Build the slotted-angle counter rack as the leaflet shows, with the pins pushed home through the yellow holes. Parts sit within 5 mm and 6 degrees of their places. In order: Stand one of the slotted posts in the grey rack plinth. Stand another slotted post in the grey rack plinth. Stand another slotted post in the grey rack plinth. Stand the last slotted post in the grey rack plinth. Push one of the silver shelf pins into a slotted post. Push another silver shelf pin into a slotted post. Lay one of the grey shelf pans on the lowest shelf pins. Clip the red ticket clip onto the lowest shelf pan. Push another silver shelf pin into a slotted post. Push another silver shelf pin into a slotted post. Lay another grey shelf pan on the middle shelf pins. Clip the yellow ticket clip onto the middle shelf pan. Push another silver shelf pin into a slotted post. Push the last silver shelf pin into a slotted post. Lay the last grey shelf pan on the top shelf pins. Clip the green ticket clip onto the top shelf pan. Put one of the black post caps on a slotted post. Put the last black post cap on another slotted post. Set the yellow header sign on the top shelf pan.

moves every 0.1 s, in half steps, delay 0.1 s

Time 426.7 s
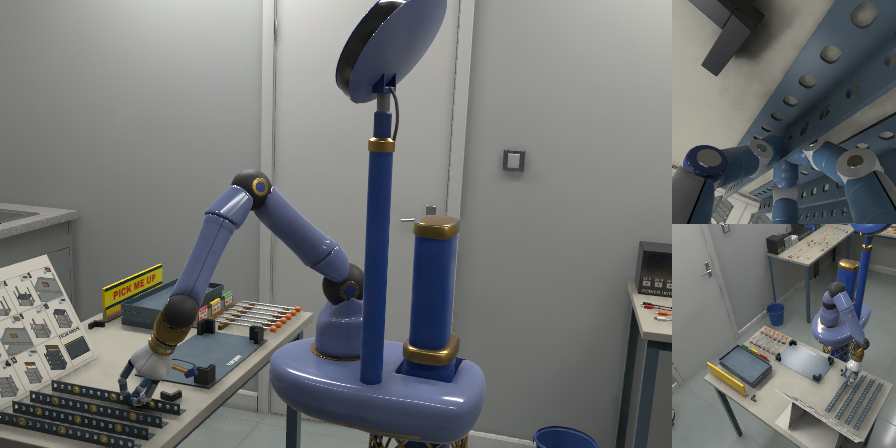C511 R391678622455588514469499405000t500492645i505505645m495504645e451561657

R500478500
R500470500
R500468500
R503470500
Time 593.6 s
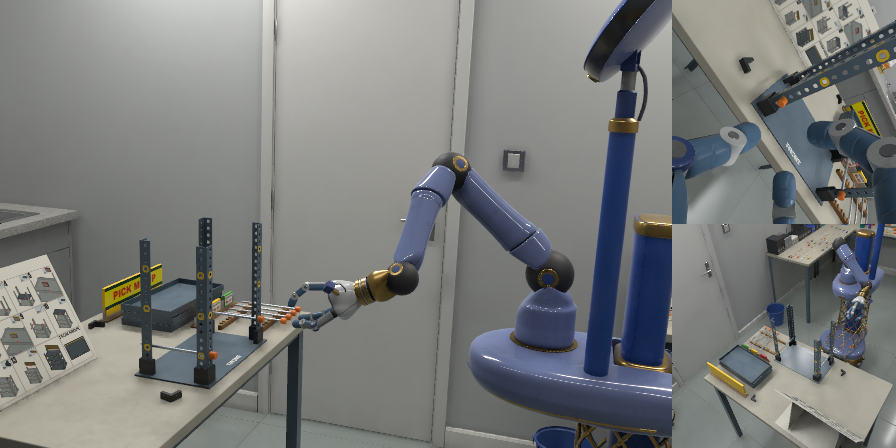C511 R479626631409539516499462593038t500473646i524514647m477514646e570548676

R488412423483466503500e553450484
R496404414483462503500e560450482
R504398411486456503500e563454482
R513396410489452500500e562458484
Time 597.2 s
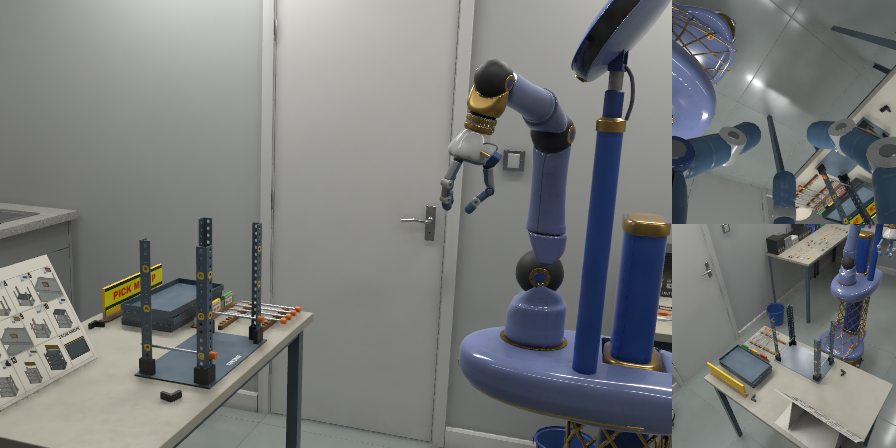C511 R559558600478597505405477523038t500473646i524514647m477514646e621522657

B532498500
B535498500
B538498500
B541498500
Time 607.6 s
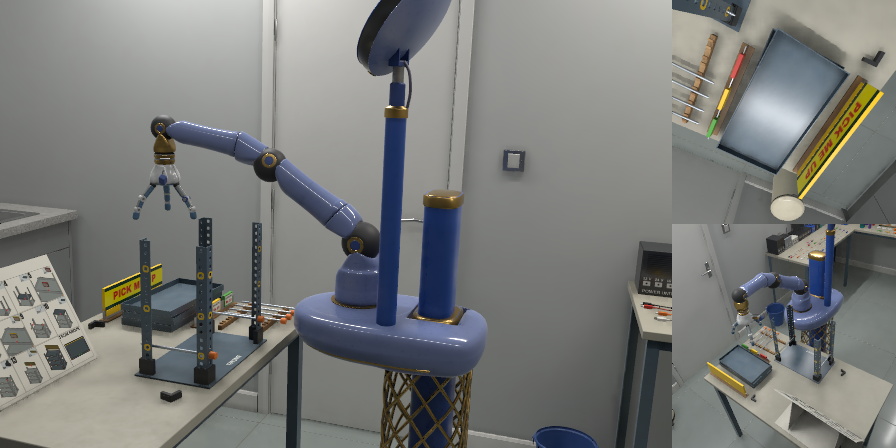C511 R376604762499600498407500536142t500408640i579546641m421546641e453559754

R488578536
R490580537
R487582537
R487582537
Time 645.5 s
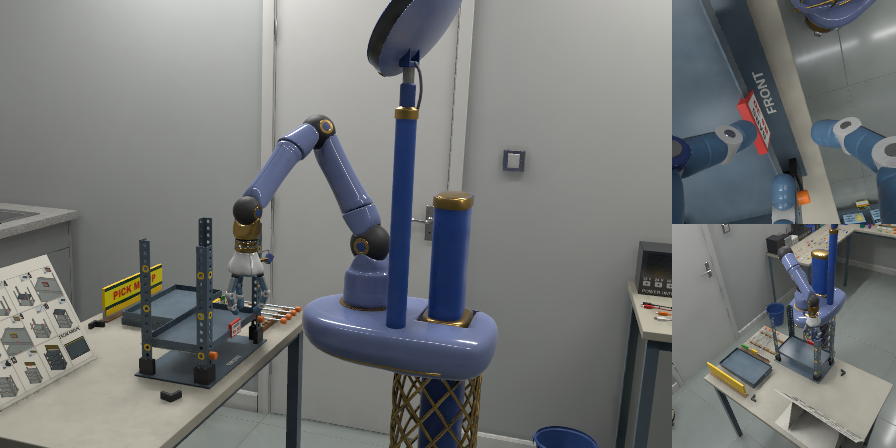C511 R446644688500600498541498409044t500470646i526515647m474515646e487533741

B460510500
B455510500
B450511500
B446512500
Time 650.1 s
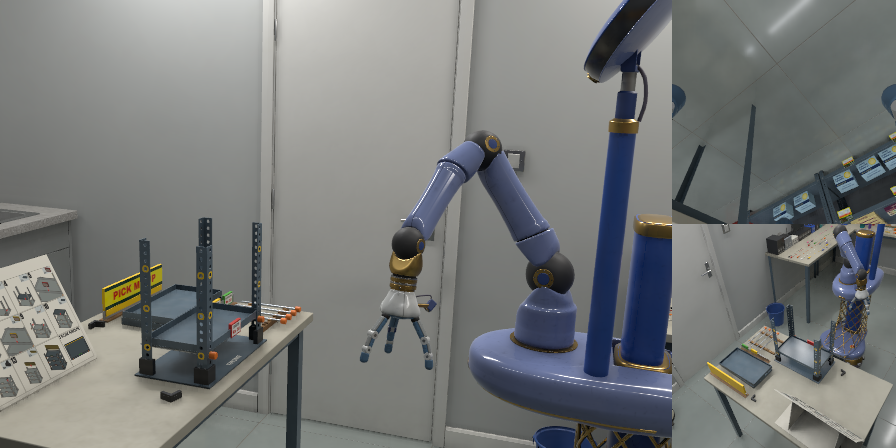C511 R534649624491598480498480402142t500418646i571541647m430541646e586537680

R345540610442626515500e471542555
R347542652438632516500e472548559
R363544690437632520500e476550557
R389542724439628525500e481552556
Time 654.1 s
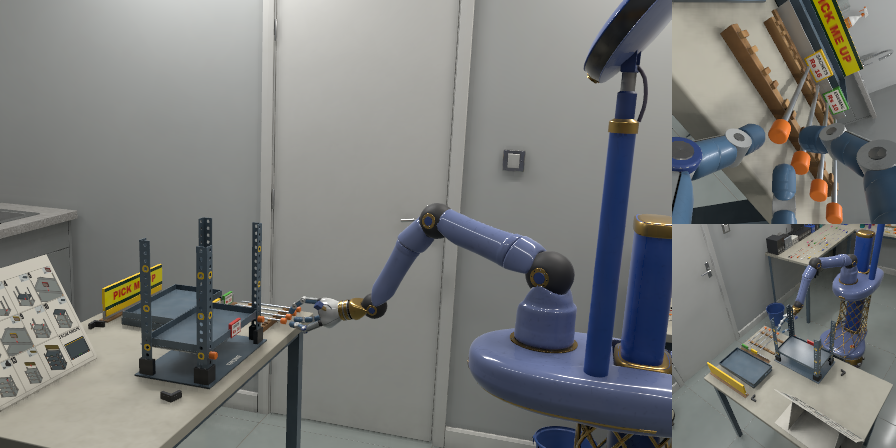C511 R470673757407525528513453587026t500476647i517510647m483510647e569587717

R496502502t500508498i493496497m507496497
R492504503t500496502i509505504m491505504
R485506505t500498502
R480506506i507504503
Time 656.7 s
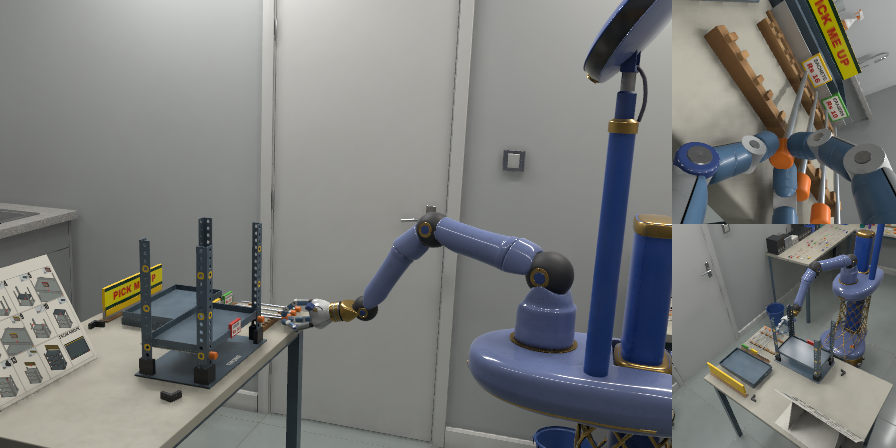C511 R464673759406521528515453587011t500487646i510506645m487509646e567593717

R552442477503500511500t500523486i475486480m528482478e517438497
R561454472t500526484i472484477m531480475
R568462468t500528481i469483473m533478471
R571464468t500529480i468482471m535478469
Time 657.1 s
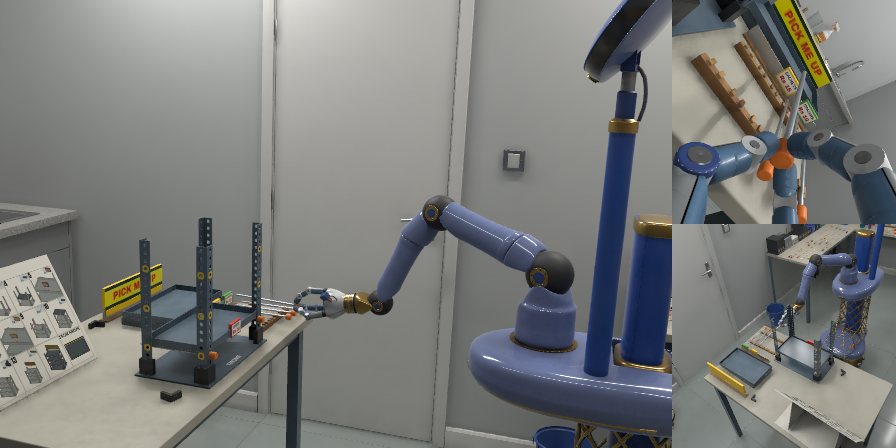C511 R477660753405514529519452586010t500487646i510506645m487509646e573576717

R570466467
R570466467
R571466468
R572466466
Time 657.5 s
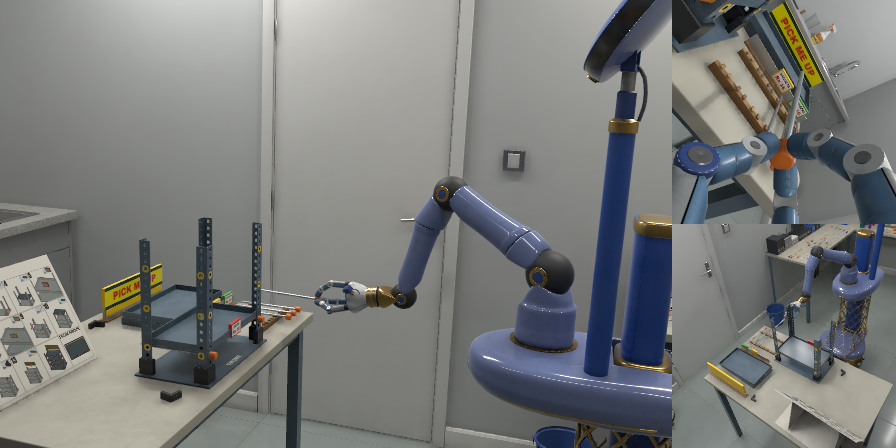C511 R491653747405514529519452586010t500488646i510505645m487509646e578567716

R567466461i468483471m534477468
R555466453
R528470438
R500476426
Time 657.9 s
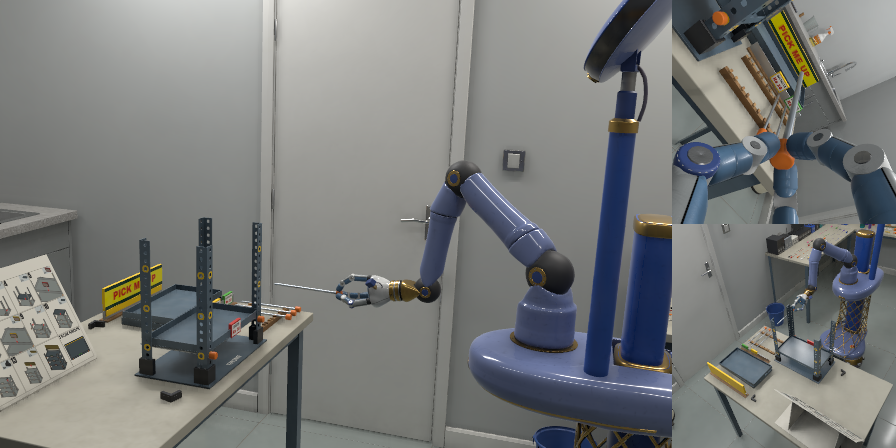C511 R506645737405514529519452586010t500488646i509505645m487509646e584555711

R483478421503500503500
R477478419
R477480419500498503500
R479480420
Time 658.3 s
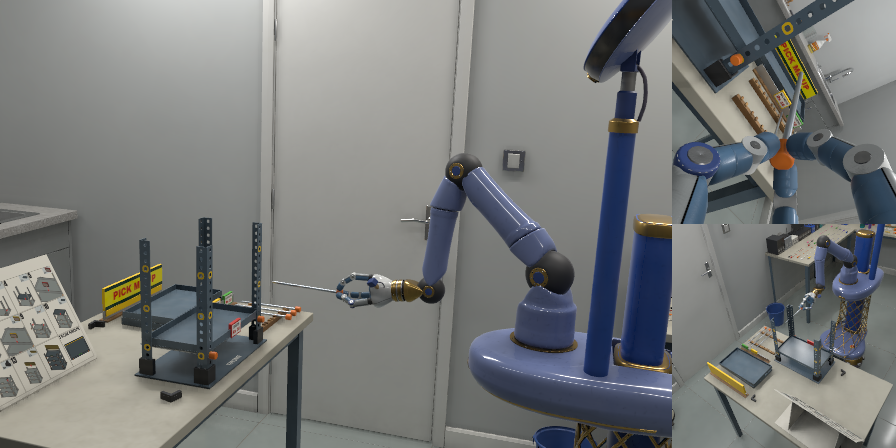C511 R503640719405512529520451585010t500488646i509505645m487509646e581551703

R484482435t499528481i468484472m534476469
R487488455
R494494478
hold
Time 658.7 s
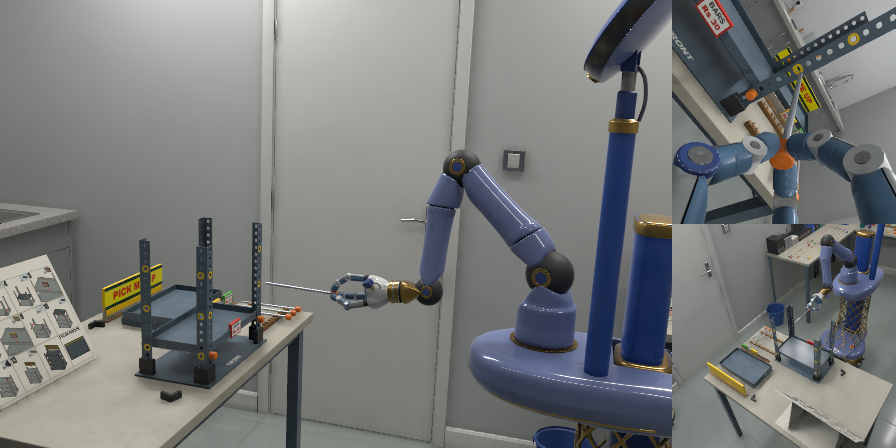C511 R500637707405512528520452585010t500488646i509505645m486509646e579549698

hold
hold
R496498499500502500500
R490496499
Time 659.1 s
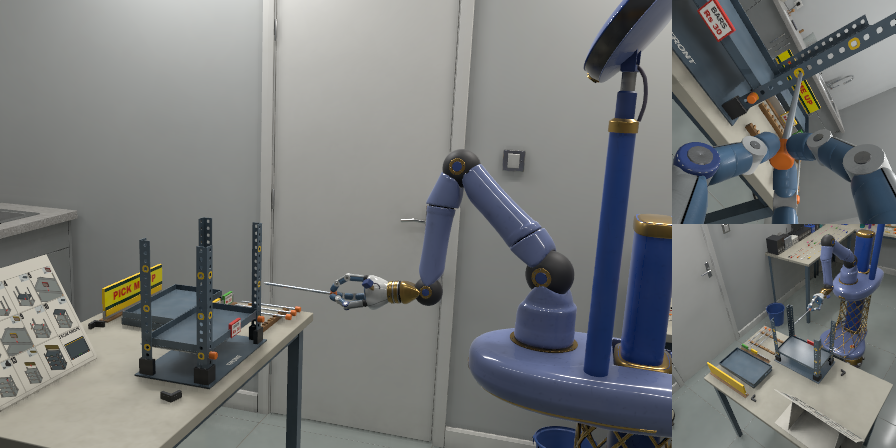C511 R500637707405512529520452585010t500488646i509506645m486509646e579549698

R489496498500502497500
R490498499498502496500
R487498502
R483500506500502500500t499528481i468485473m534475468
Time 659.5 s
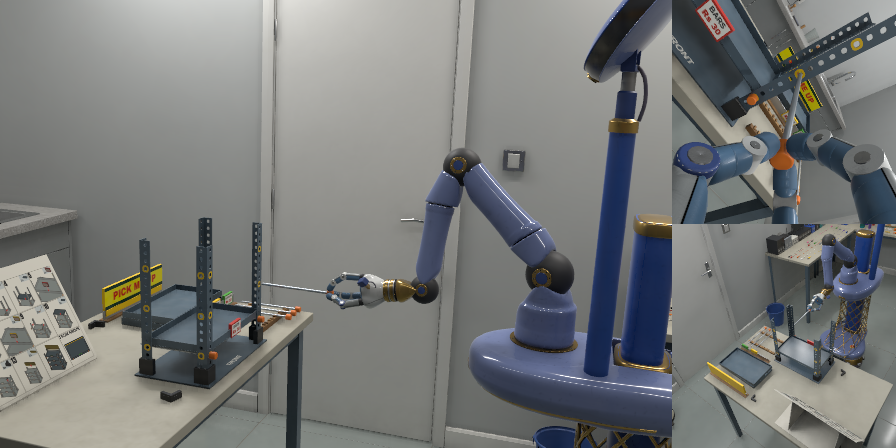C511 R497636707406514530520452585010t500488646i509505645m486509646e579548696

R482500508
R485500505
R492498503
hold
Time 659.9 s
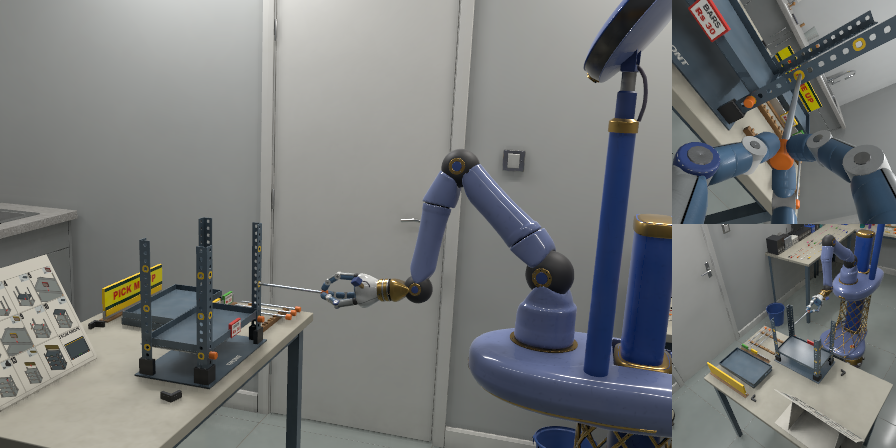C511 R493636708406514531521452585010t500488646i508506645m486508646e578549696

Rt499528481i470484474
Rt499528481
R497500500t499528481
R486500503t499528481
R472498509t499528481i470485475
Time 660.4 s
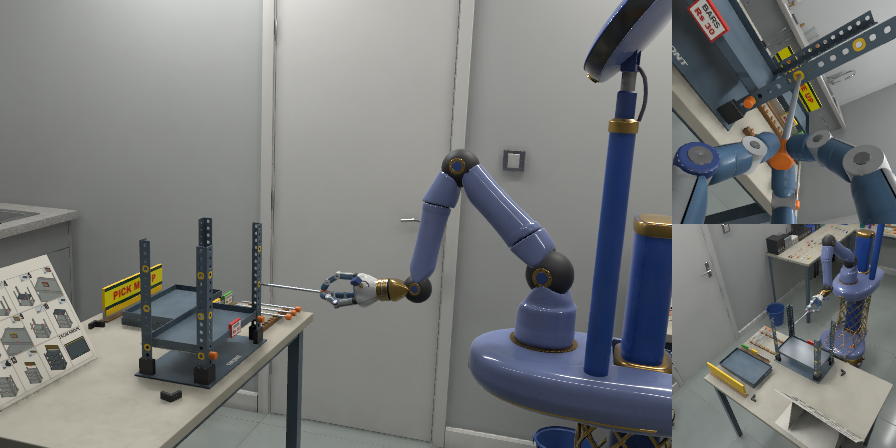C511 R493636708406514531521452585010t500488646i508506645m486508646e578549696

R452498516t499528481
R440498520t499528481
R434498521t499528481
R434498521499500499500t498528480
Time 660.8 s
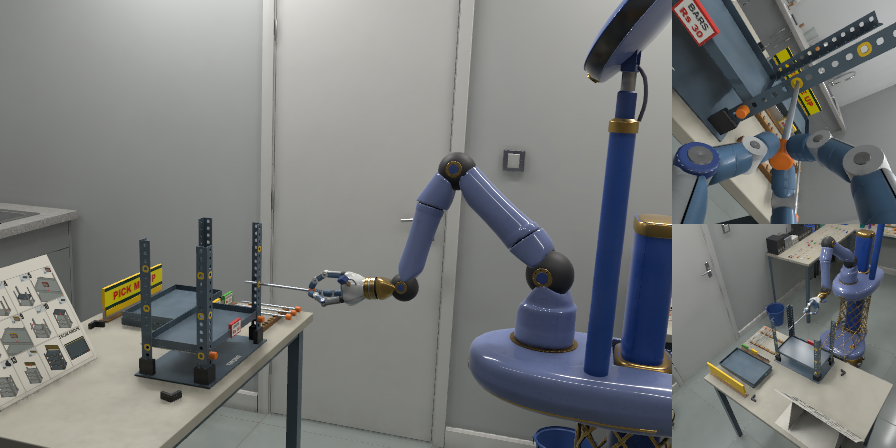C511 R481636711406514531521452585010t500488646i508506645m486508646e575553696

R434498521t498528480
R433498522t498528480m535477467
R434500521t498528481i471485476
R437500520t498528481
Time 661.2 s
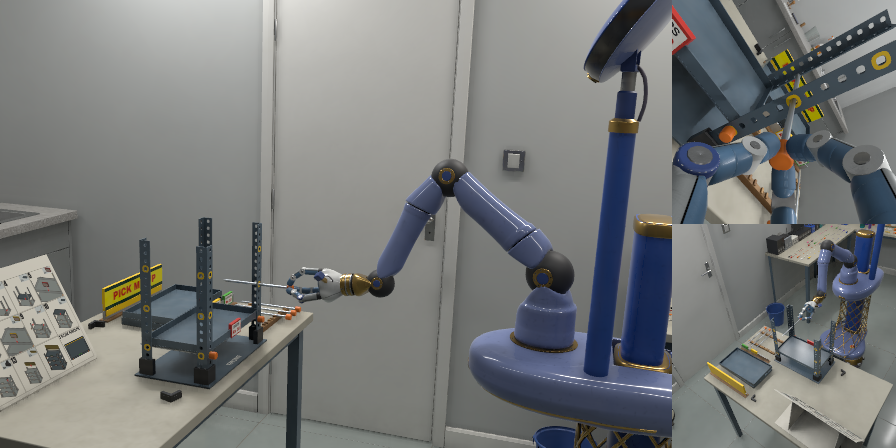C511 R466636716406514531521452585010t500488645i508506645m485508646e570558697

R448498517t498528481
R465500511t498528481
R482500505t498528481
Rt498528481
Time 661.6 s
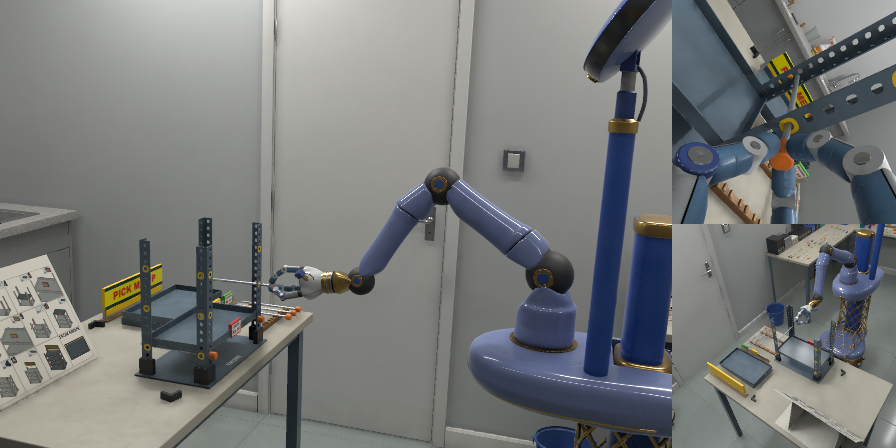C511 R456636719406514531521452585010t500488645i508506645m485508646e567562697

Rt498528481
Rt498528481
Rt498528482i472485477
R497502503501498501500t498528481m536477466
R495504506502498504500t498528481
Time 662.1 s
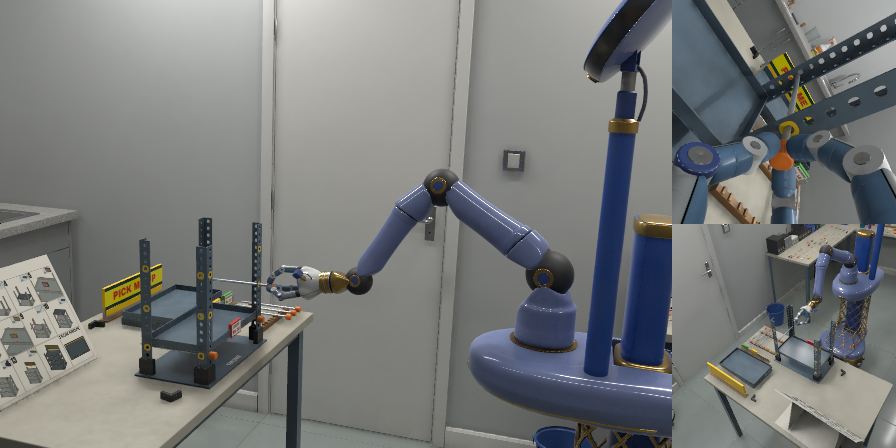C511 R456636719406514530520452585010t500488646i508506645m485508646e567562698

R492504506502498504500t498528481
R490502505t498528481
R489500506t498523486i477489484m531479473
R487500505t498520489i482492488m528481478
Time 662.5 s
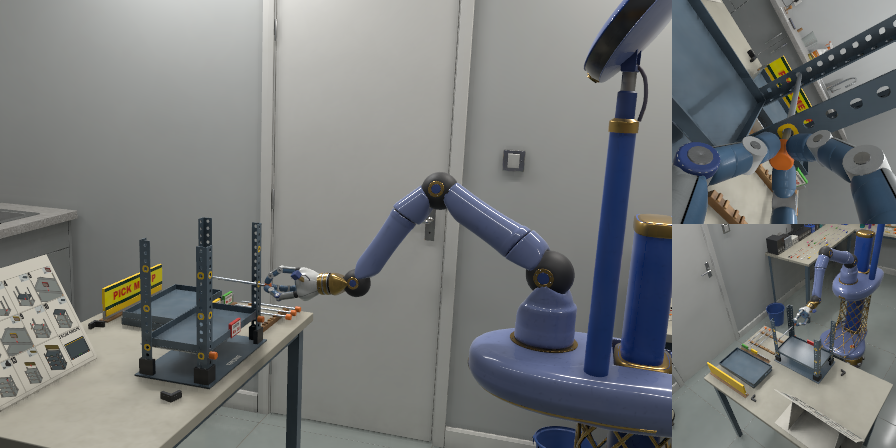C511 R454636720405512530520452585010t500488646i509506645m486508646e566565699

R489500503t498520489
R492500503t498521487i480490487m532478472
R490500505t498524484i477488483m535477467
Rt498527482i474487480m537476463
Rt498528481i472486478m536477466
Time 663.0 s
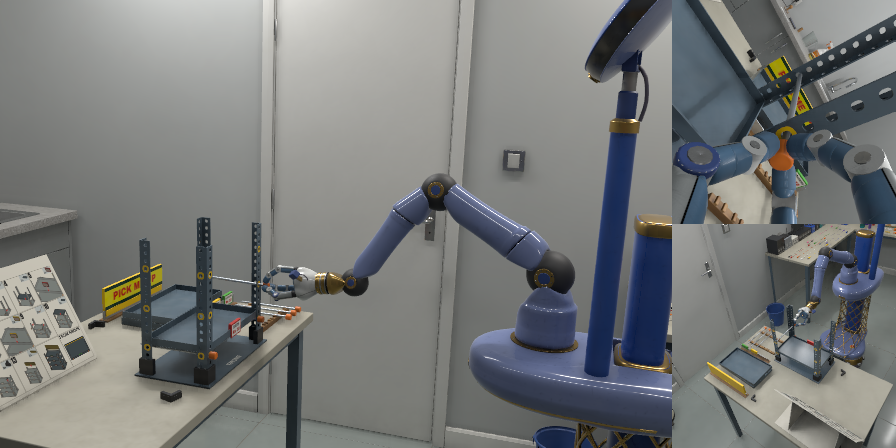C511 R453636721405512529520452585010t500488645i509506644m486508646e566565699

Rt498528481i472486479
Rt498528481i473486479
R496500502t497528481
R501500499t497528482
R507500498t497528482
R511500497t497528482
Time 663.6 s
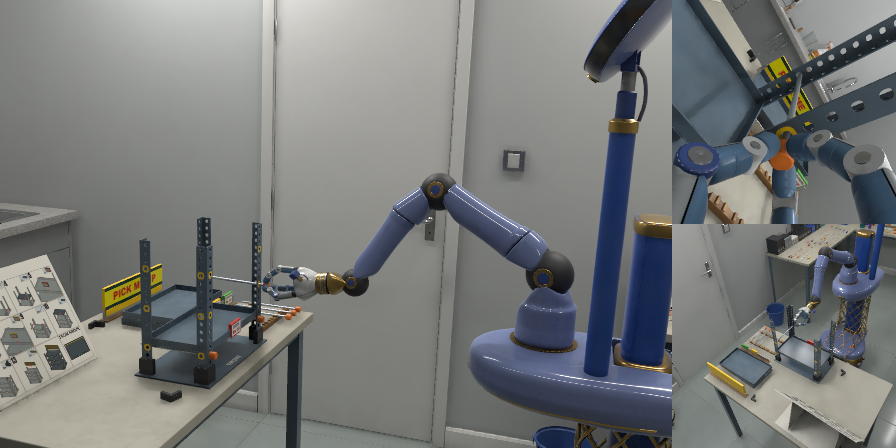C511 R453637721405512530520452585010t500488645i509506645m486508646e566565699

R508498497499500499500t497528481
R501498499498500496500t497528481i473487480
Rt497528481
Rt497528481m536476465
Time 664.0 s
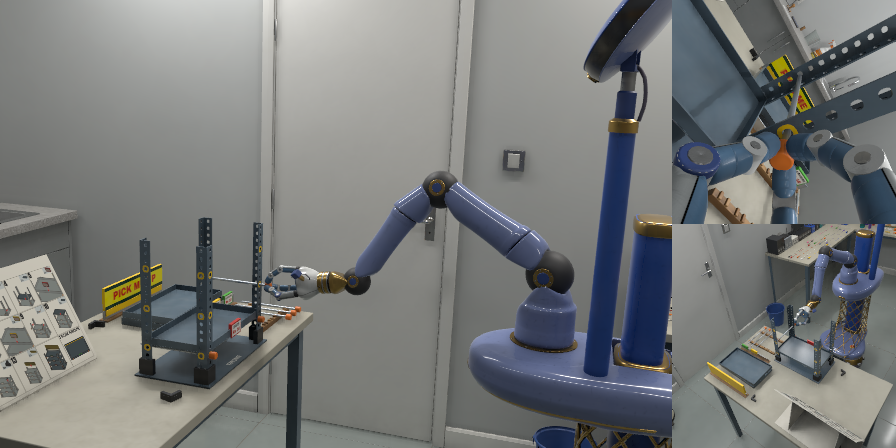C511 R454636720405514529520452585010t500488646i509506645m486508646e567563698

Rt497528481
Rt497528481
Rt497528481
R499500501t497528481
R497500503501500501500t497528481
R494500503t497528481
R492500503t497528481i474487481
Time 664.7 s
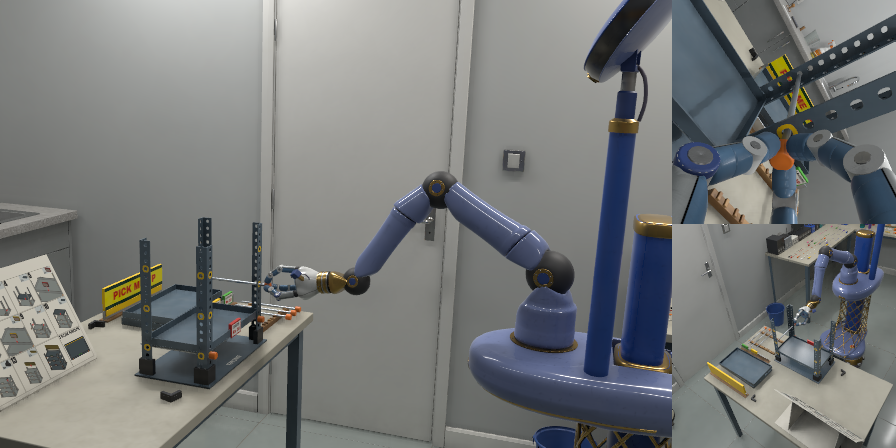C511 R454636721405513530520451585010t500488646i509506645m486508646e567564698

R490500502t497528481
R490500502t497528481
Rt497528481
Rt497528481
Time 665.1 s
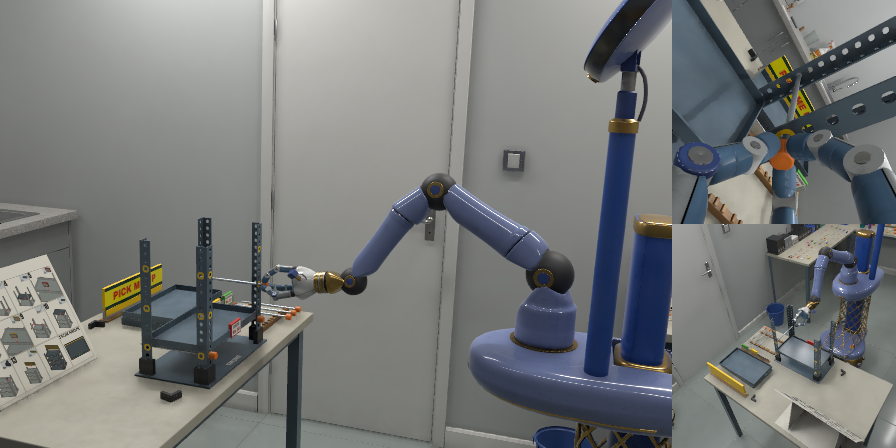C511 R452636721405513530520451585010t500488646i509506645m486508646e566565698

Rt497528481i474488481
Rt497528481
R499500501t497528481
R494500503t497528482
R492500503t497528482i474488482
R490500502t497528482
R492500503t497528482
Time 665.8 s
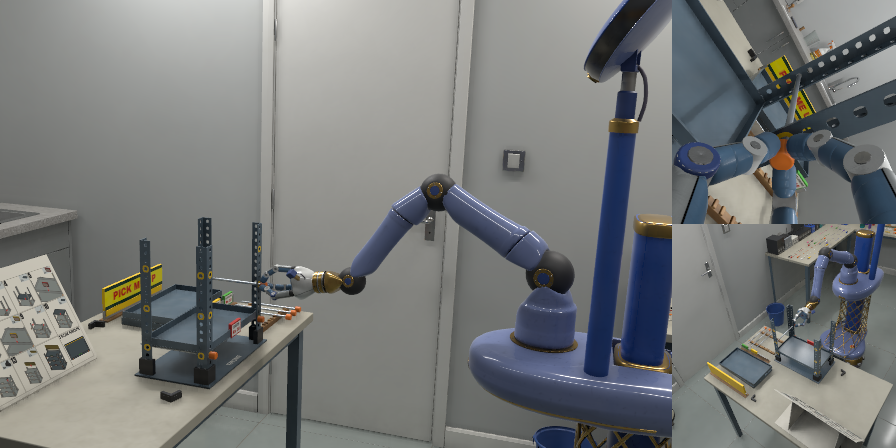C511 R451636721405513530520451585010t500488646i509506645m486508646e565566698

R494500503t497527481
R496500502t497527481m536476464
Rt497527481
Rt497527482i475488482
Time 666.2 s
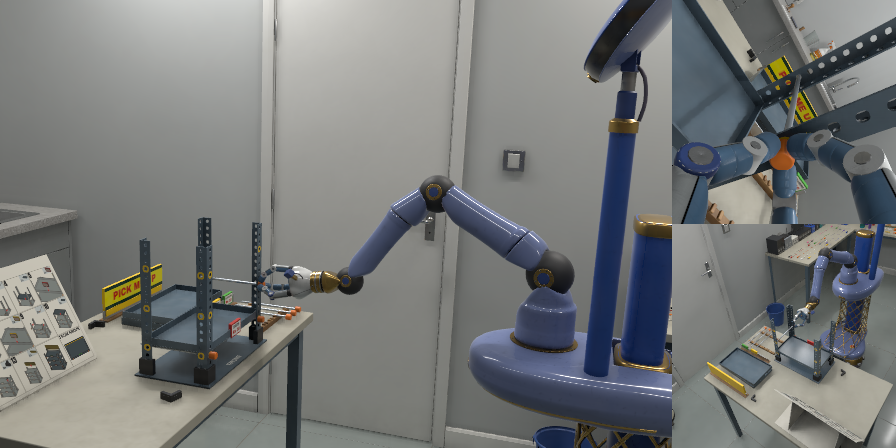C511 R450636722405513530520451585010t500488646i509506645m486509646e565566698

Rt497527482
Rt497527481
Rt498521487i480491487m530480475
Rt499508497i493497497m511492494
Rt500499500i501500500m500500501
R500500500t500499500i501501500m499500500
Rt500498499i501501499m499500499
Rt500498499i501501500m499500499
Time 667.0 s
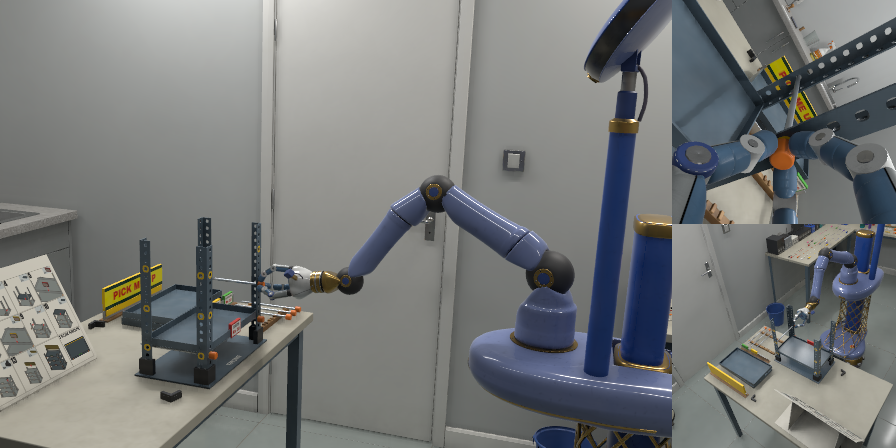C511 R450636722405513530520451585014t500486646i511507646m484510647e565566698

Rt500494499i506504500m496502499
Rt500488500i513508501m490505500
Rt500489501i515509501
Rt500493501i515508501m495502500
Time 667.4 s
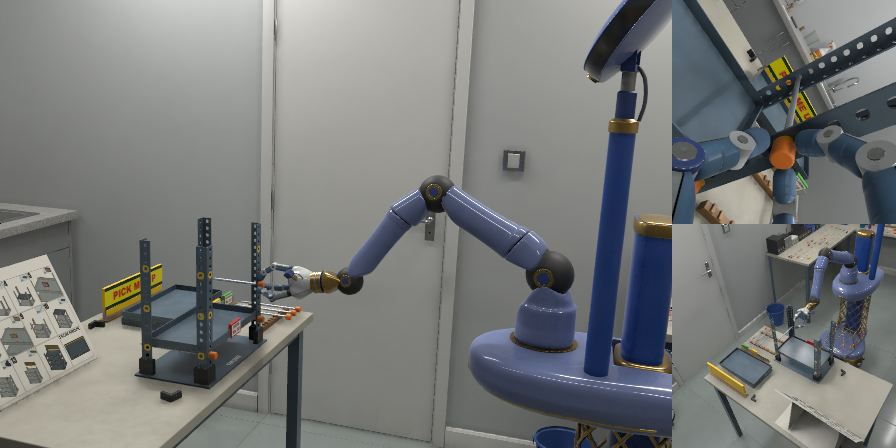C511 R450637722405513530520451585029t500477646i517511645m478513646e565566698

Ri512506502m500500501
hold
R500498500
hold
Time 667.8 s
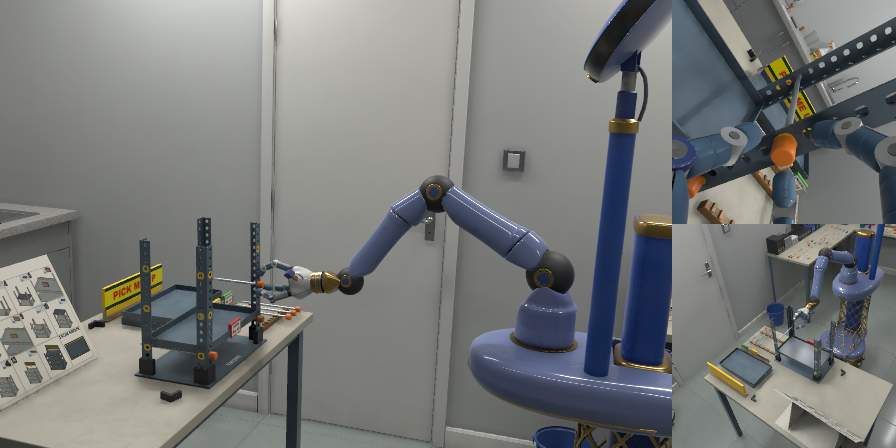C511 R450636722405513530520451585041t500473646i527515646m476514647e565566698

Ri504502502
Ri503501502
R500500500i502501502
R500500500i501501502
R500498500i500500502
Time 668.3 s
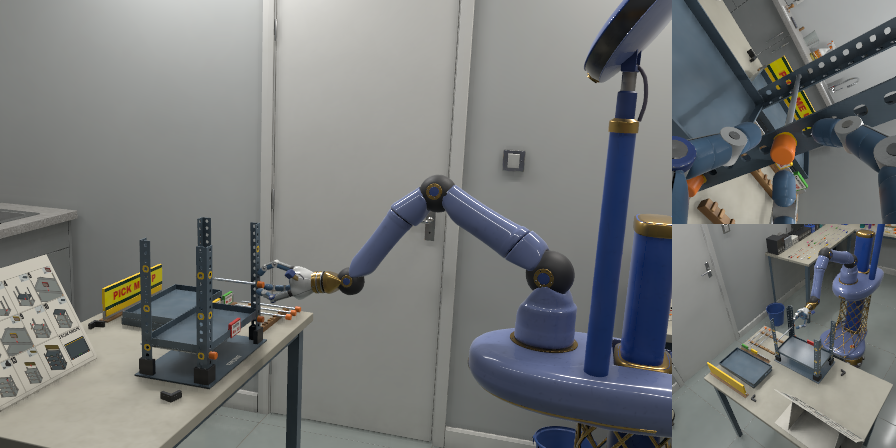C511 R450637722405513530520451585041t500473646i528516647m476514647e565566698

R500498500
R500500500i499500501
Ri499500500
Ri499499500
R500500500i498499499
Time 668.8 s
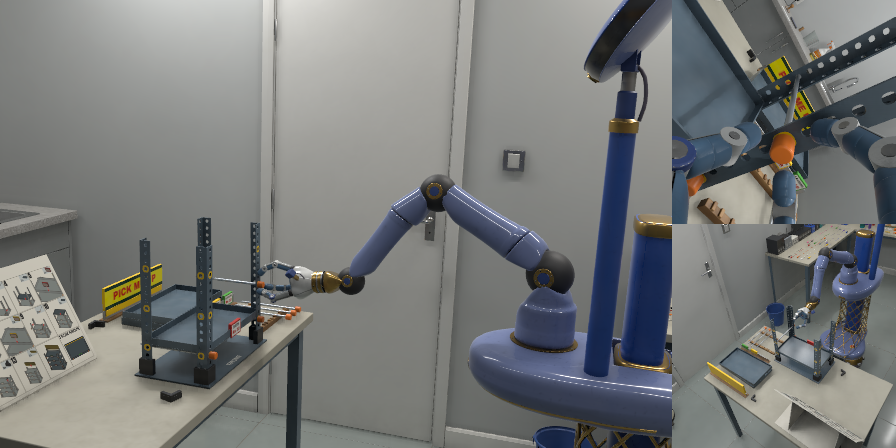C511 R451636721405513530520451585040t500473646i526515648m476514647e565566698

R508500497
R520500494i498499499
R531500490
R535500489
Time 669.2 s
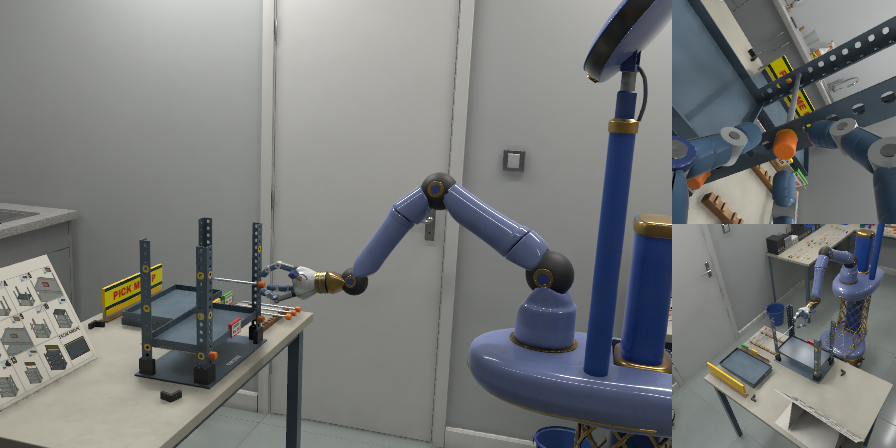C511 R454636720405513530520451585039t500473646i524514647m476514647e566565698

R531500490
R524500492
R513500495
hold
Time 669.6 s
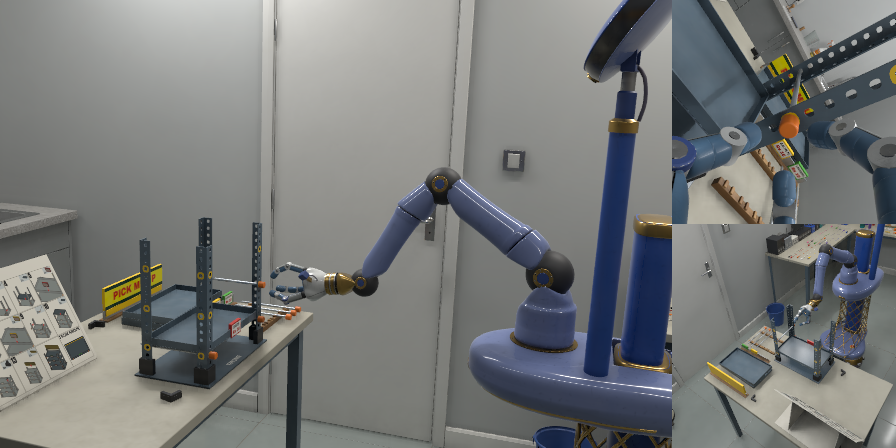C511 R460636718405513529520451585038t500473646i524514647m476514647e569561698

hold
R509508514499500499500t500502500i497498500m503498500
R519518529t500504500i495497500m505497500
R527528544498500496500t500504500m505497500
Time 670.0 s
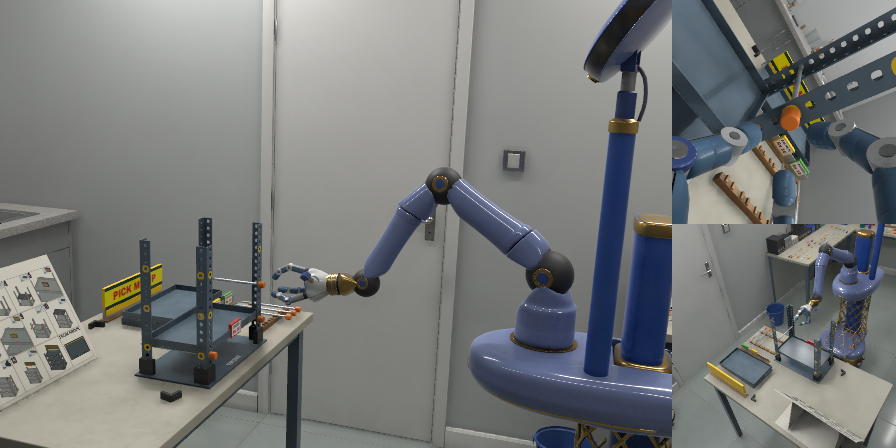C511 R462639721405514530520452585034t500475646i522512647m479512647e569562700

R532534557497500494500t500504501i495497500m505497500e511512529
R536538561497498494500t500502500i499499499m501499499e512516534
R536542564500498494500t500507497i490494495m511494495
R532544563500500494500t500503500i499499500m501500500
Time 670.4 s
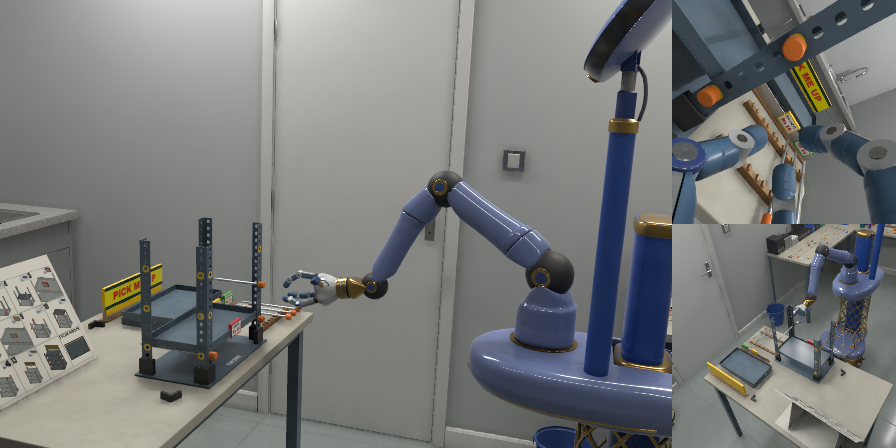C511 R468646733406518529517452586025t500478647i518510646m482510647e571564706

R528548564498500496500t500506498i493496497m507496497
R522548564498500496500t500510496i488494494m512493494
R519550564498500496500t500498501i502502502m497502502
R519548562498500496500m493504503
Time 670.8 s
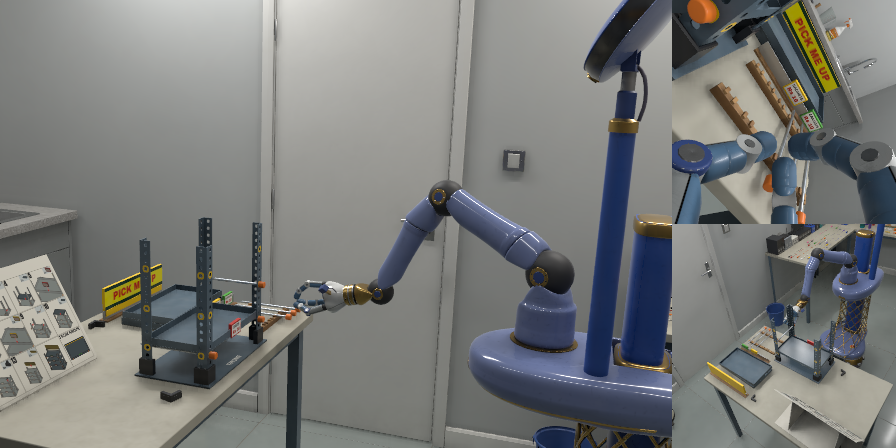C511 R474658749407522529515452587004t500488643i508505642m493504642e574574716

R518550563498500496500
R512550563498500496500
R505550559i502501500
R493538546499500499500
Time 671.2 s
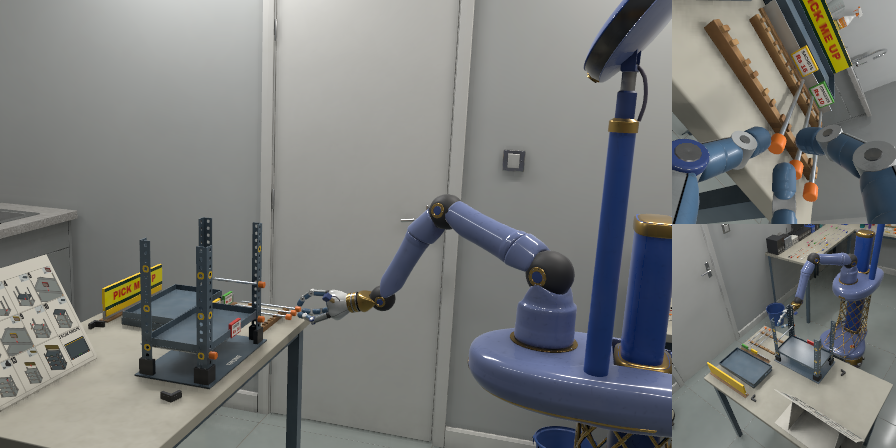C511 R476668761407524528514453587022t500480647i516510647m483510646e575582722

R481524529
R485508513
hold
hold
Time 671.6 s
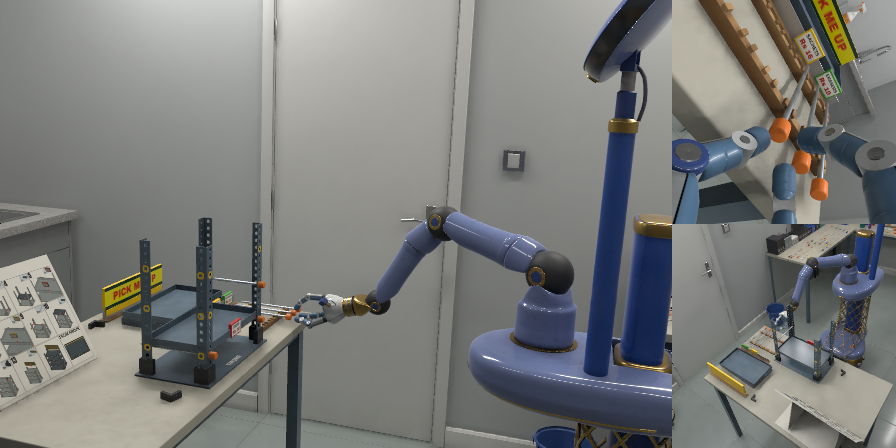C511 R474673767407525528514453587023t500480647i517510647m483510646e575590724

hold
hold
R494502500
R489504503
R485506505
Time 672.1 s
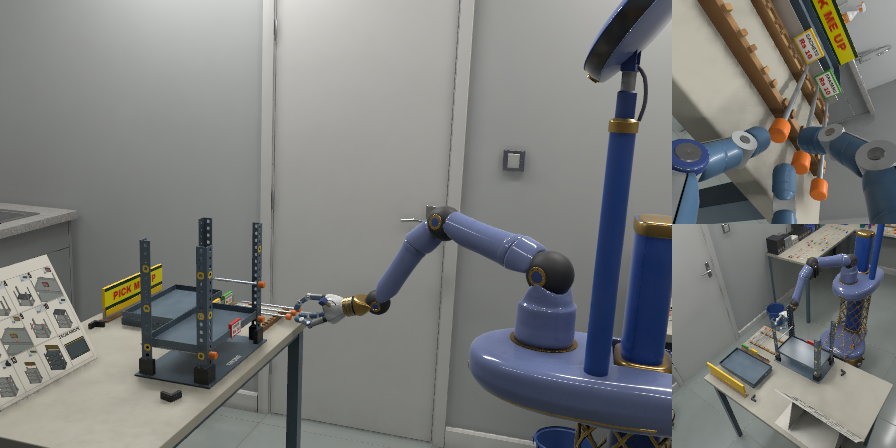C511 R473673767407525528514453587023t500480647i517510647m483510646e575592724

R480508506
R478508506
R479508508
R483504506
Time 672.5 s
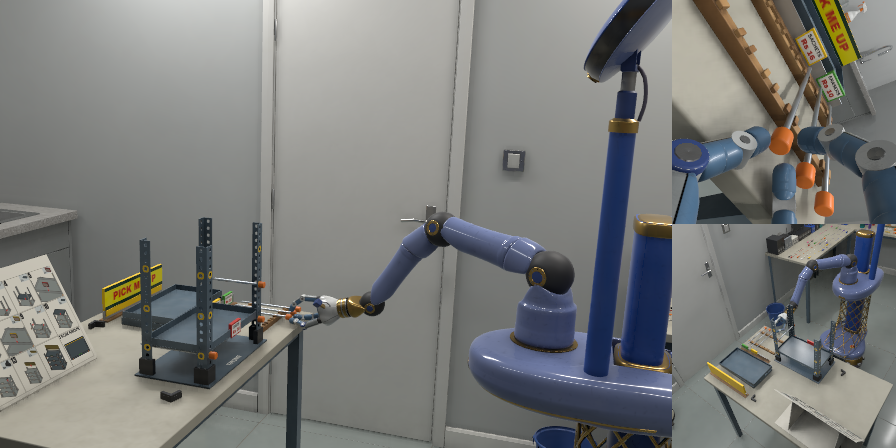C511 R469675768407525528514453587023t500480647i517510647m483510646e573595724

R489504503
hold
hold
R500500500
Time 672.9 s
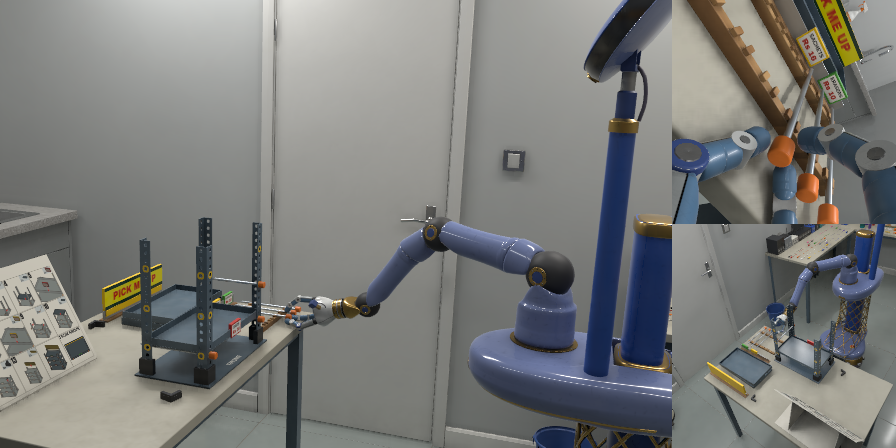C511 R466675769407525528514453587023t500480647i517510647m484510646e572598723

hold
Rt500503500i498499500m502498500
Rt500505500i496497500m504497500
Rt500505500
Rt500505500i496497500m504497500
Rt500500499i496498500m500500499
Rt500500499i495498500m500500499
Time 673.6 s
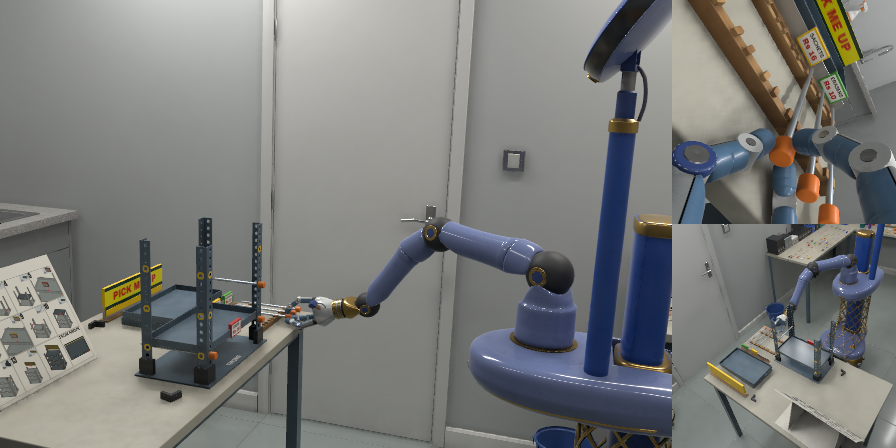C511 R466676769407525528514453587015t500484647i513507647m486509647e572598723

Rt500508497i492496496m509494496
R500500500t500520490i480489486m523486486
Rt500525486i474485479m529483479
R500498500
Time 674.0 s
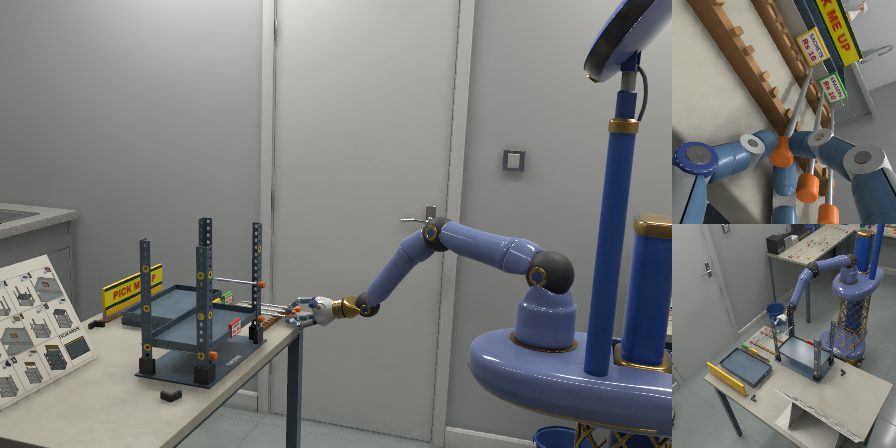C511 R466675769407525528514453587011t500486646i510506646m487508646e572598723

R504486498503500506500t500522487i476486481
R510472495505500510500
R527450489503500514500m527482480
R546432480505500515500
